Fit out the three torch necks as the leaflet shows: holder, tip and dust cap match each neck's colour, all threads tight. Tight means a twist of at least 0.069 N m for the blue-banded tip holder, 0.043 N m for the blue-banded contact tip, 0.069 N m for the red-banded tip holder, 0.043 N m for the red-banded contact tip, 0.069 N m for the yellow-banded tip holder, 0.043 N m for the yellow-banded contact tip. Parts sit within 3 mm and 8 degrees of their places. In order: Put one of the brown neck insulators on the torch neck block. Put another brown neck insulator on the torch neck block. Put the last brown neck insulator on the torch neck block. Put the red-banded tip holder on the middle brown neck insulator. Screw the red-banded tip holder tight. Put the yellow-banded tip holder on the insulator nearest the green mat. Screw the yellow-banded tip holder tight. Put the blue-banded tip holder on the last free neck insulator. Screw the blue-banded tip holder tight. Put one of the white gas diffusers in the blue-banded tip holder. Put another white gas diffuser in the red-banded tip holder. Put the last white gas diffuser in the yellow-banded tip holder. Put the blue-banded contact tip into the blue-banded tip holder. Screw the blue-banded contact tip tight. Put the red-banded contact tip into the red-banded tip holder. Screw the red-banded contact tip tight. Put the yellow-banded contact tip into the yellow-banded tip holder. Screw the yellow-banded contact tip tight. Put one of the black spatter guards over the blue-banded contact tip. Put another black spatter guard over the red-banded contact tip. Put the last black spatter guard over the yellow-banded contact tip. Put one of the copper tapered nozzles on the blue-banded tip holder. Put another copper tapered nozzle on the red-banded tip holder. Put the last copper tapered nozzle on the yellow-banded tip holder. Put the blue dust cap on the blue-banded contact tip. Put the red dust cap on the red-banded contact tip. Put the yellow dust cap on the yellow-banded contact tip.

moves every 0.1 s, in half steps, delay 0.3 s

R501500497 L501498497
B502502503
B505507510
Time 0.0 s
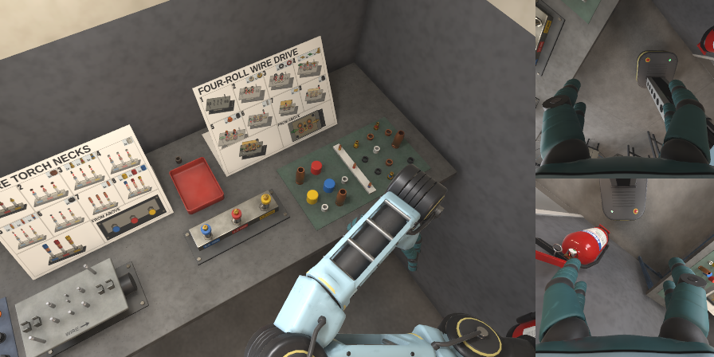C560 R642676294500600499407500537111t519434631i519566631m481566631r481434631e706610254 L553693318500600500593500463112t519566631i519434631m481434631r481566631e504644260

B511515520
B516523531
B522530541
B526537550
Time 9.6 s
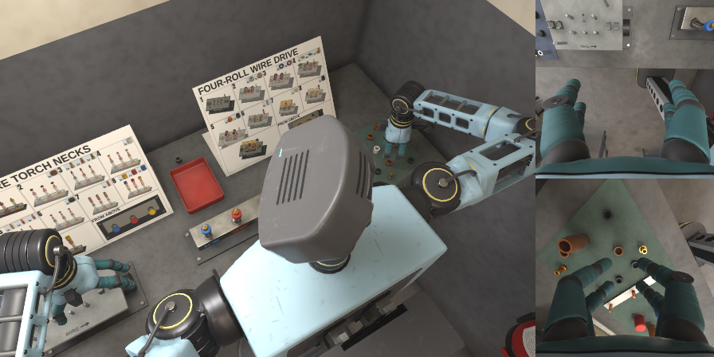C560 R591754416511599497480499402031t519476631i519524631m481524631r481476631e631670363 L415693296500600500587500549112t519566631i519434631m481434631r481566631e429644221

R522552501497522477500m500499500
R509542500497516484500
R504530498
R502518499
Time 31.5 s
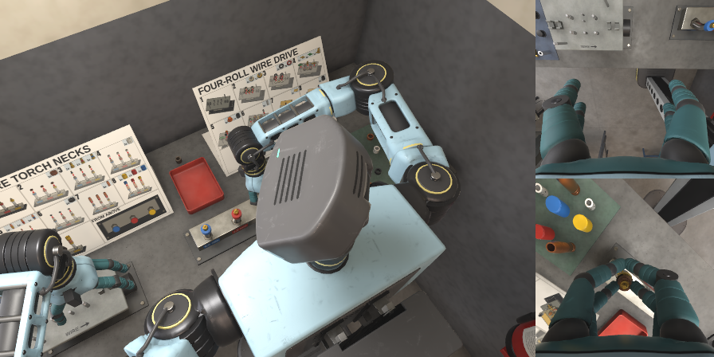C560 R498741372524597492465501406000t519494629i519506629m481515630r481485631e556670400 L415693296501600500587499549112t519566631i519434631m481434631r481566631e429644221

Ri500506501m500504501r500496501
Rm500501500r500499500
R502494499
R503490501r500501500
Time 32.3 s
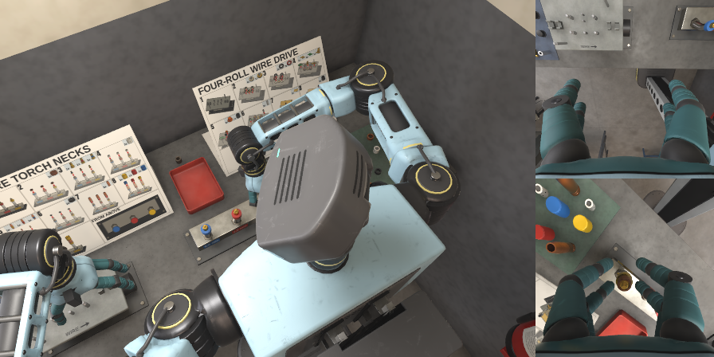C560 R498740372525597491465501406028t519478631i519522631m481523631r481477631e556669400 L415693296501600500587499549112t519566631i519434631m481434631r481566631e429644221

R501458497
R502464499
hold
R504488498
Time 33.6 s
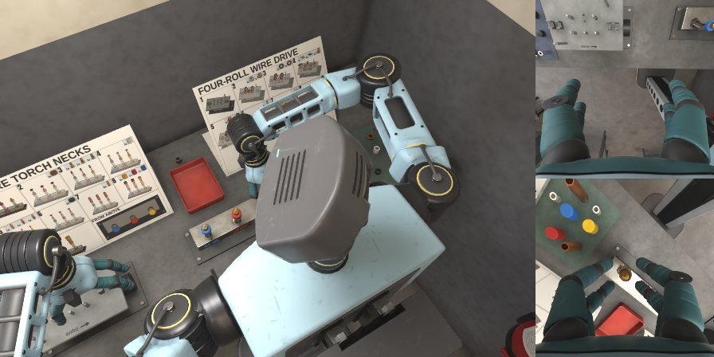C560 R500731373523597492469500405028t519478631i519522631m481523631r481477631e561665401 L415693296501600500587499549112t519566631i519434631m481434631r481566631e429644221

R587522573499474513500
R596524578499472513500
R599522581499474513500
R600522583499474513500
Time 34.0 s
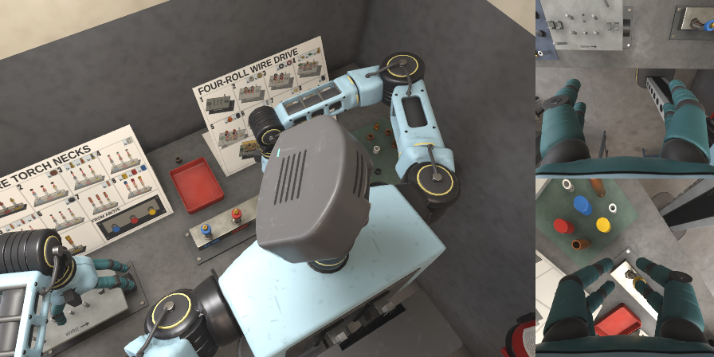C560 R510734382515599494484497401029t519478631i519522631m481523631r481477631e577666401 L415693296501600500587499549112t519566631i519434631m481434631r481566631e429644221

R599522581499474513500
R599522581499474513500
R600522583499474513500
R598524584501474513500
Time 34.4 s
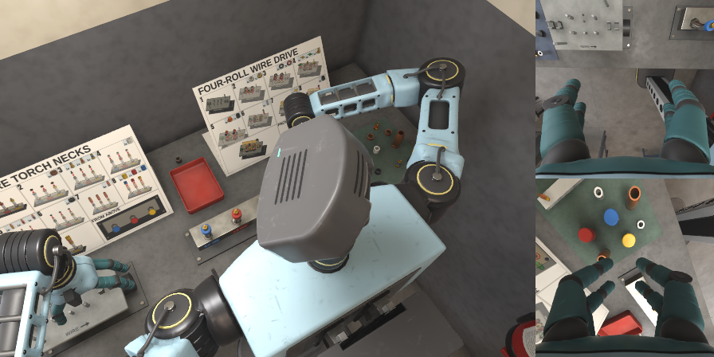C560 R525738395508600495499495400029t519477631i519522631m481523631r481477631e598667396 L415693296501600500587499549112t519566631i519434631m481434631r481566631e429644221

R598526584501472513500
R599524585501472513500
R599524585500474515500
R599524585500474515500
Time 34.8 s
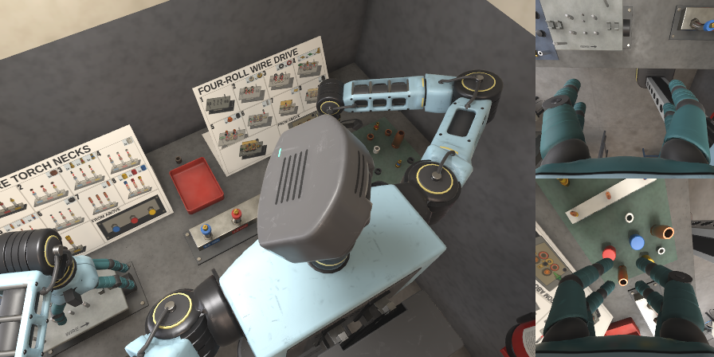C560 R540742408501600494514494401029t519477631i519522631m481523631r481477631e612668387 L415693296501600500587499549112t519566631i519434631m481434631r481566631e429644221

R598524584500474515500
R598522584501474513500
R597522582501474513500
R594526579501474513500e496500506
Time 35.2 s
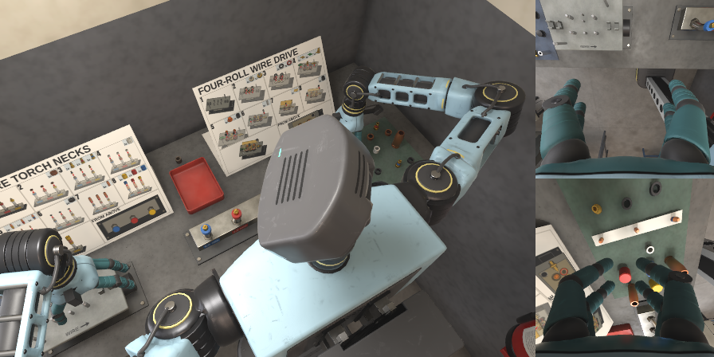C560 R558746424492599493531496405029t519477631i519522631m481523631r481477631e618669381 L415693296501600500587499549112t519566631i519434631m481434631r481566631e429644221

R580544567502472514500
R563562553501474513500
R541572532502482510500
R521572517
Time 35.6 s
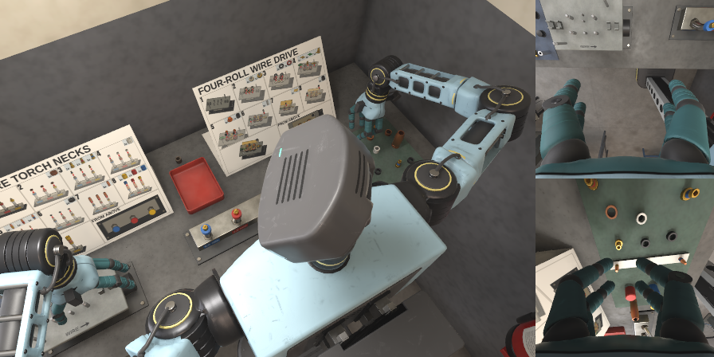C560 R571750436487599491543497410029t519477631i519522631m481523631r481477631e618669381 L415693296500600500587499549112t519566631i519434631m481434631r481566631e429644221

R506558504503496501500
R501542497
R500524496
R499510498
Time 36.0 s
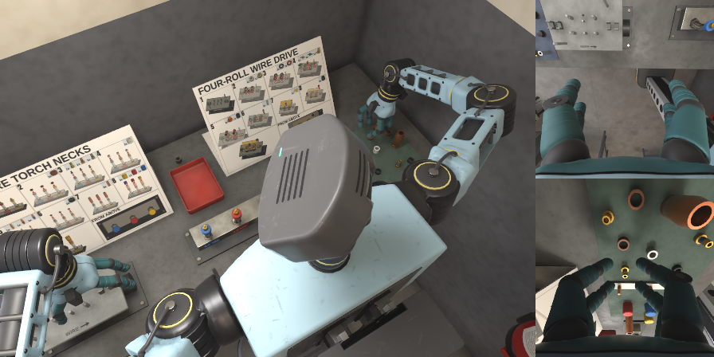C560 R578761441482598489551500414029t519477631i519522631m481523631r481477631e614672385 L415693296500600500587500549112t519566631i519434631m481434631r481566631e429644221

R499502498500500500500
hold
hold
hold
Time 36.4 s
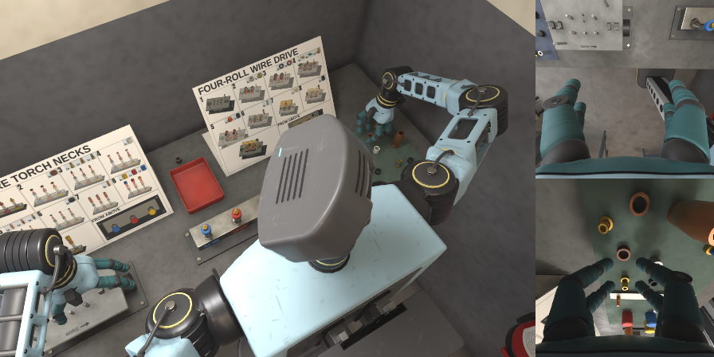C560 R578765441482598490552501415029t519477631i519522631m481523631r481477631e613673386 L415693296500600500587500549112t519566631i519434631m481434631r481566631e429644221

hold
hold
R498498496
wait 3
R499500498
R500504500
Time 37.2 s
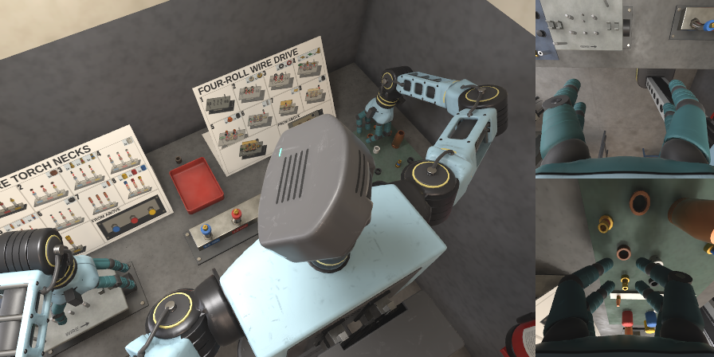C560 R577765441482598490552500415029t519477631i519522631m481523631r481477631e613673386 L415693296500600500587500549112t519566631i519434631m481434631r481566631e429644221

R500508500
R500510500
R500512500
R500514500
R498514501
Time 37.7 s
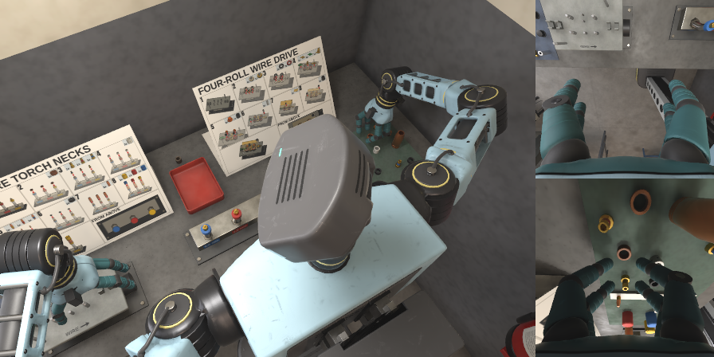C560 R577766441482598490552500415029t519477631i519522631m481523631r481477631e612674386 L415693296500600500587500549112t519566631i519434631m481434631r481566631e429644221

R497514499
R499512498
R501512497
R501510497
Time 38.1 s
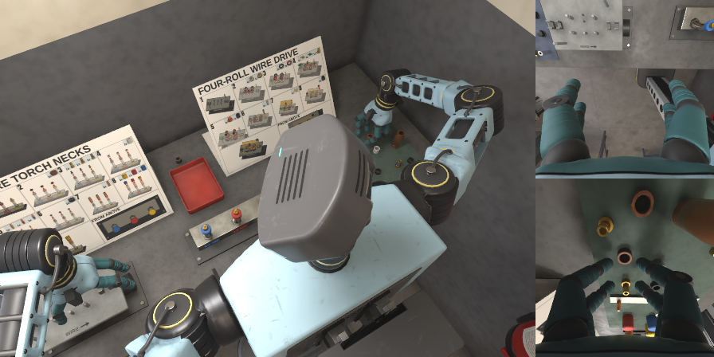C560 R577768442482598490552500415029t519477631i519522631m481523631r481477631e611675387 L415693296500600500587500549112t519566631i519434631m481434631r481566631e429644221

R501508497
R501506497
hold
hold
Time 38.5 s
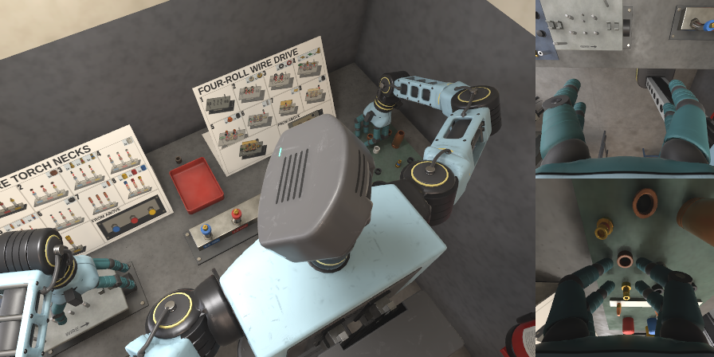C560 R577771441482598490552500415029t519477631i519522631m481523631r481477631e610676387 L415693296500600500587500549112t519566631i519434631m481434631r481566631e429644221

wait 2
R502500499
Rt500505500i500495500m500495500r500506500
hold
Rt500505500
Rt500505500i500494500m500495500r500506500
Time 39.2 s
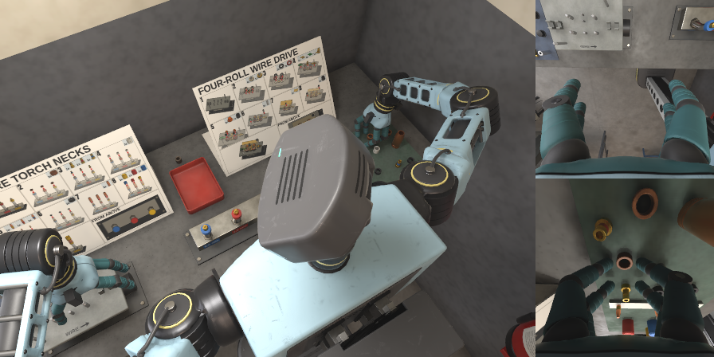C560 R577771441483598490552500415027t519478631i519522631m481522631r481478631e610676387 L415693296500600500587500549112t519566631i519434631m481434631r481566631e429644221

Rt500505500i500494500m500495500r500506500
Rt500505500m500495500r500506500
Rt500499500i500498499m500495500r500506500
Rt500499500m500495500r500506500
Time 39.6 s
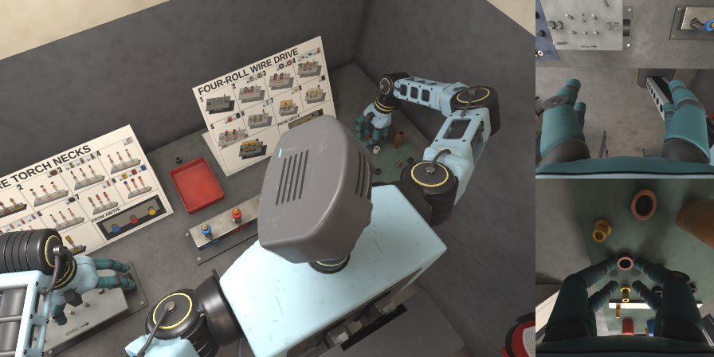C560 R577771441483598490552500414019t519485631i519520632m481516631r481485631e610676387 L415693296500600500587500549112t519566631i519434631m481434631r481566631e429644222

Rm500495500r500506500
Rm500495500r500506500
R502500499i500499500m500495500
Rm500495500
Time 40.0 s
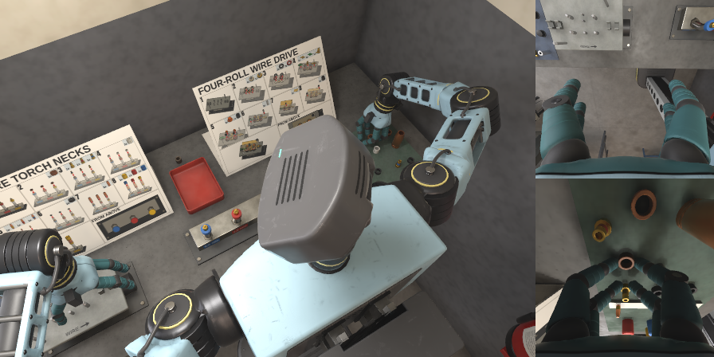C560 R577771441483598490552500414019t519484631i519520632m481511631r481492631e610676387 L415693296500600500587500549112t519566631i519434631m481434631r481566631e429644221

Rt500504499i500494498m500496498r500505497
Rt500509497i500486495m500489494r500513493
R500500500t500514494i500479491m500482489r500520488
Rt500514494i500479491m500480489r500521488
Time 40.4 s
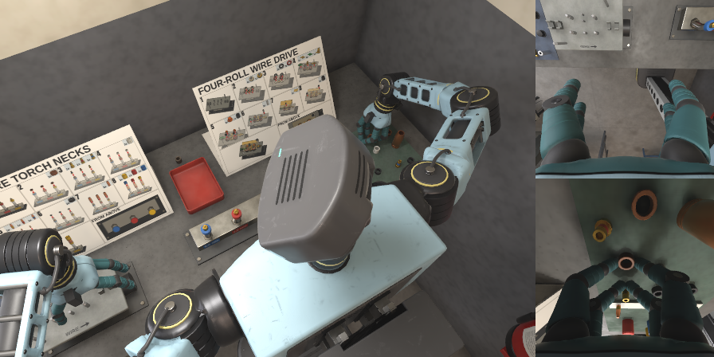C560 R577771441483598490552500415017t519485631i519519631m481508631r481495632e610676387 L415693296500600500587500549112t519566631i519434631m481434631r481566631e429644221

Rt500512495i500482493m500484491r500518490
Rt500507497i500488496m500490495r500511494
Rt500505498i500490497m500492496r500509496
hold
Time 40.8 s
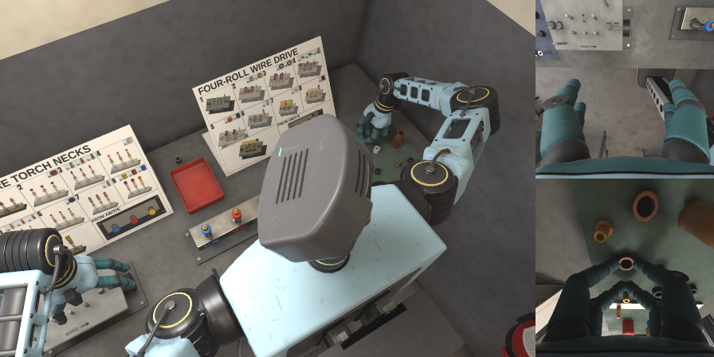C560 R577771442482598490552500415016t519486631i519518631m481507631r481496631e610676387 L415693296500600500587500549112t519566631i519434631m481434631r481566631e429644221

R501498497t500506498
hold
R501492497
R502484499
R502470499
R502452499
R499432498
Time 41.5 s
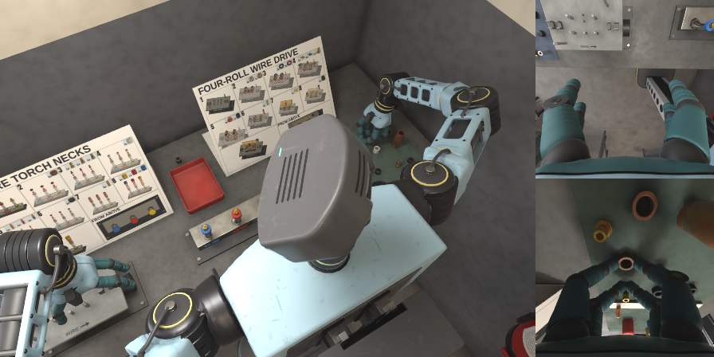C560 R577770442482598490552500415016t519486631i519518631m481507631r481496631e611675387 L415693296500600500587500549112t519566631i519434631m481434631r481566631e429644221

R498414496t500507498m500490496r500511495
R491398489t500508497i500487495m500488494r500513493
R478390479t500510496i500485494m500486493r500515492
R454404459t500511496i500483493m500484492r500516491
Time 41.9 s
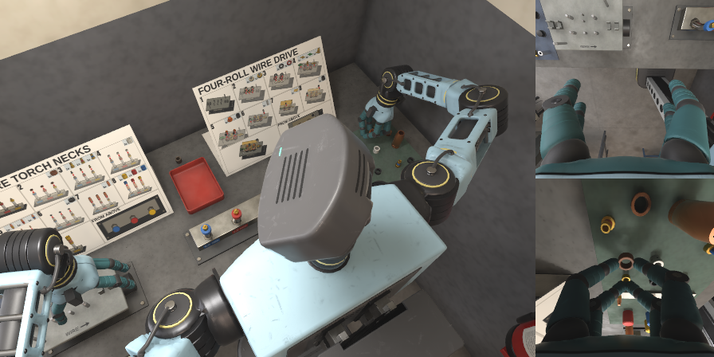C560 R577761442482598490552501415016t519486631i519518631m481507631r481496631e614672385 L415693296500600500587500549112t519566631i519434631m481434631r481566631e429644221

R430424441t500512495i500481492m500482491r500518490
R411448428t500513494i500479491m500480489r500520488
R401462424
R397470421t500513495
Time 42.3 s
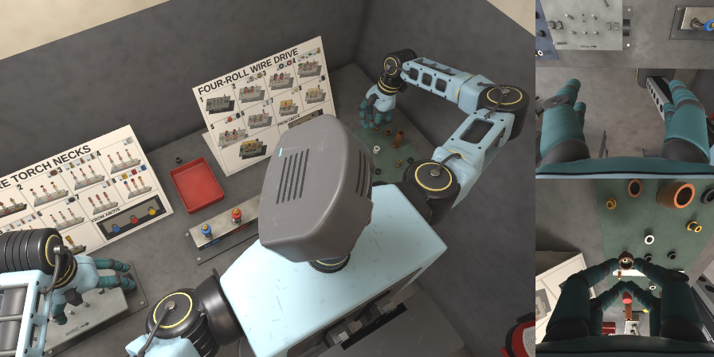C560 R571746437483598491552501414015t519487630i519518631m481507630r481496631e619668380 L416693296500600500587500549112t519566631i519434631m481434631r481566631e429644221

R394474418
R393476416e483492521
R395476415e476490526
R398474416
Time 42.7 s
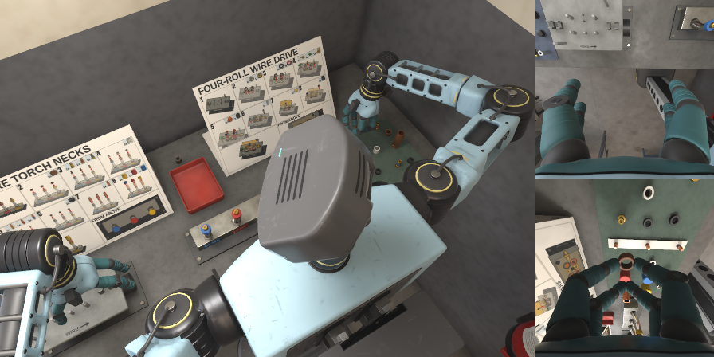C560 R555740425483598491552501414014t519487630i519518631m481507630r481496631e620668380 L415693296500600500587500549112t519566631i519434631m481434631r481566631e429644222

R400474417
R399474415
R397474414
R395474415
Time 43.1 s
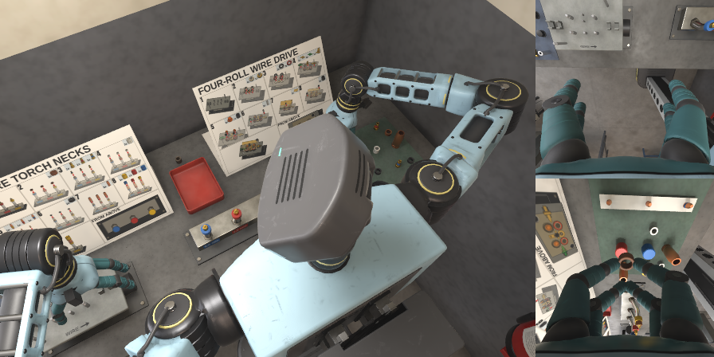C560 R536736410483598490552501414014t519487630i519518631m481507630r481496631e615666384 L415693296500600500587500549112t519566631i519434631m481434631r481566631e429644222

R396474417e423490549
R396476417e414488549
R398476416e406486544
R398480416e398490541
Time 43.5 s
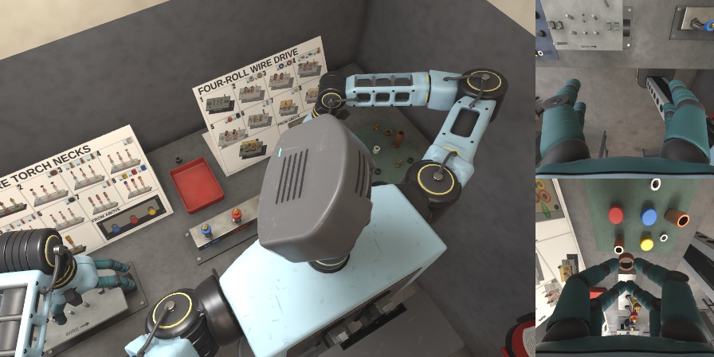C560 R521732399483598490552500414014t519487630i519518631m481507630r481496631e605666392 L415693296500600500587500549112t519566631i519434631m481434631r481566631e429644222

R397486414e389492536
R397490414
R397496414
R398498416
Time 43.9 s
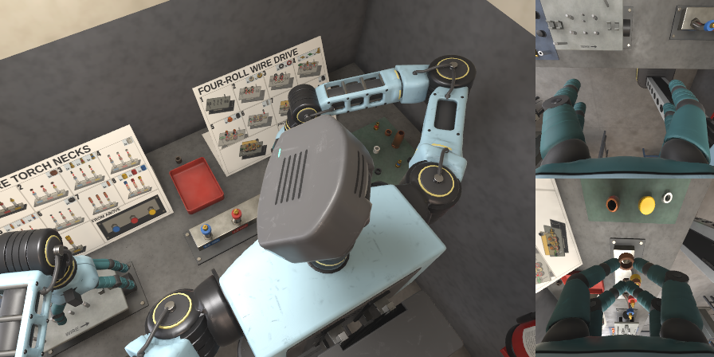C560 R504729386483598490552500415014t519487630i519518631m481507630r481496631e589664399 L415693296500600500587500549112t519566631i519434631m481434631r481566631e429645221

R398500418
R405500424
R413500431
R427506443
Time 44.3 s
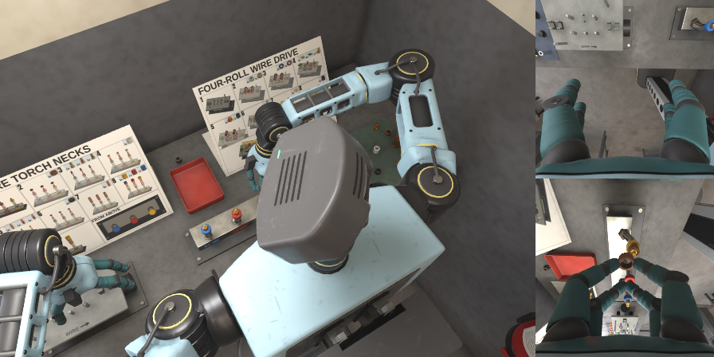C560 R488729373483598490552500415014t519487630i519518631m481507630r481496631e569663402 L415693296500600500587500549112t519566631i519434631m481434631r481566631e429645221

R441510451
R461516467
R480518480
R494514492
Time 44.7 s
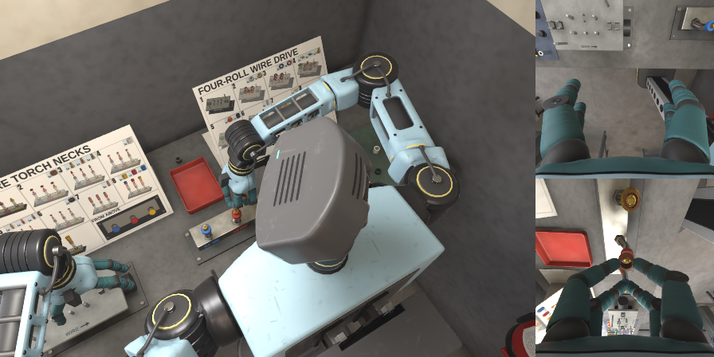C560 R473730362483598490552500415014t519487630i519518631m481507630r481496631e553665400 L415693296500600500587500549112t519566631i519434631m481434631r481566631e429645221

Rt500508497i500485494m500487493r500514492
Rt500504499i500490497m500492497r500509496
hold
Rt500505498m500491496
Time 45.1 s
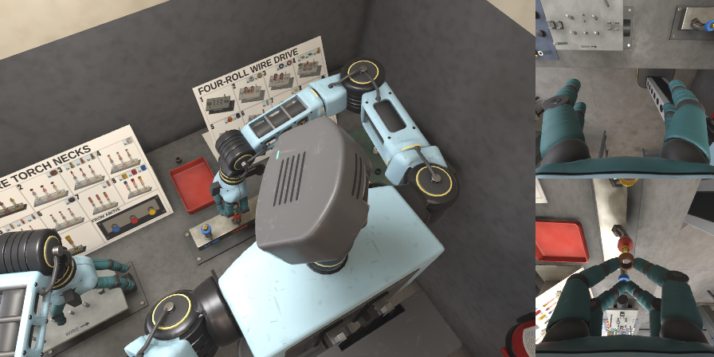C560 R472732360483598490552500415014t519487630i519518631m481507630r481496631e549666399 L415693296501600500587499549112t519566631i519434631m481434631r481566631e429645221

hold
hold
R503500501
R505500502
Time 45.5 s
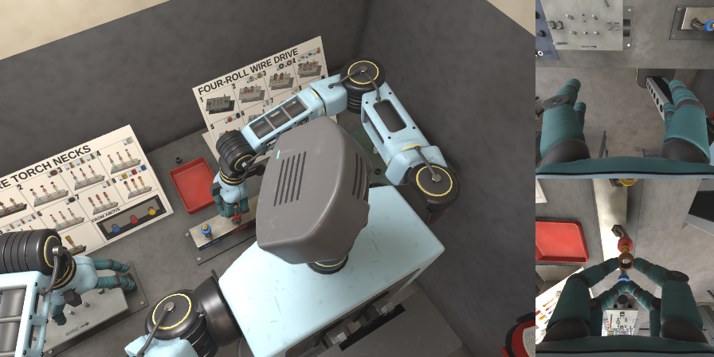C560 R472732360483598490552500415015t519486631i519518631m481508631r481496631e550666399 L415693296501600500587499549112t519566631i519434631m481434631r481566631e429645221

hold
hold
hold
hold
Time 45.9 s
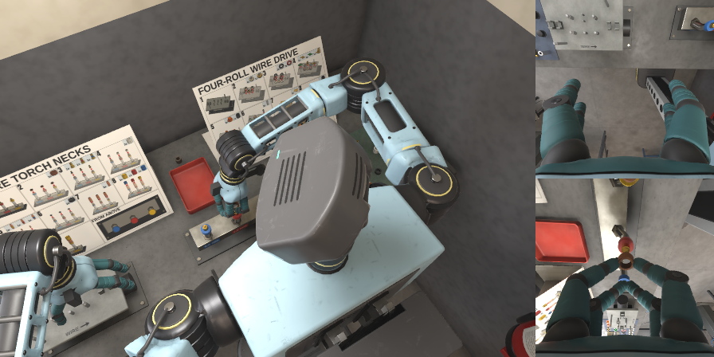C560 R472732360482598490552500415015t519486631i519518631m481508631r481496631e550666399 L415693296501600500587499549112t519566631i519434631m481434631r481566631e429645221

R502502499
R502506499
R502510499
R504512498
R504512498
R503512497
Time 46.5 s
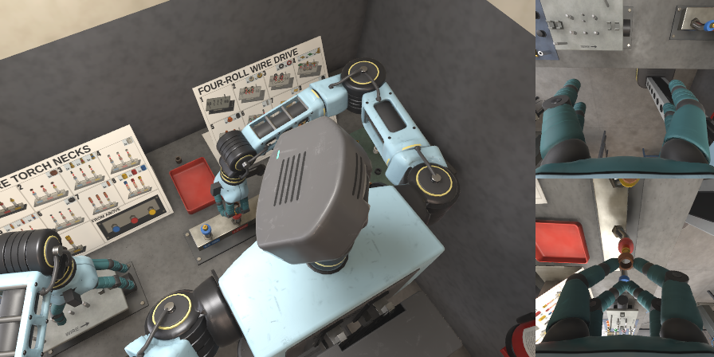C560 R472733360483598490552500415015t519486631i519518631m481508631r481496631e550667399 L415693296501600500587499549112t519566631i519434631m481434631r481566631e429645221

R503512497
R504512498
R502512499
R502514499
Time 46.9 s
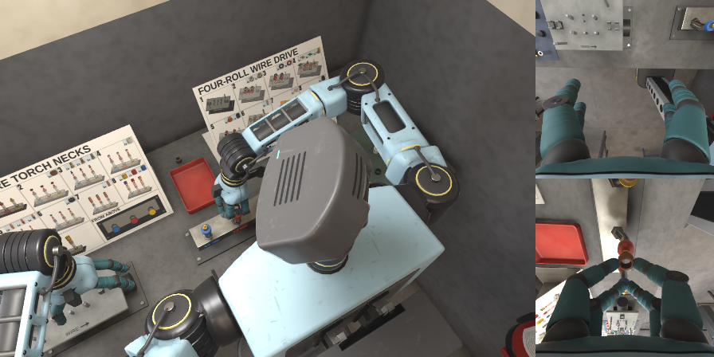C560 R472735360483598490552500415015t519486631i519518631m481508631r481496631e549668399 L415693296501600500587499549112t519566631i519434631m481434631r481566631e429645221

R502514499
R504514498
R504514498
R504514498
